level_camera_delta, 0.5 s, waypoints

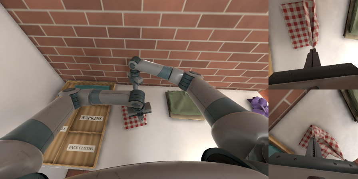R 9 632 495, 2 99 -11, 61 -10 -79, 2. L 47 634 259, 13 99 3, 98 -13 16, 2. Base. Head -7 51. Camera 1576, 0 78 63, 100 0 0

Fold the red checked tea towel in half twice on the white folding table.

R495506501501507500498 L496507498499500499498 B500500500
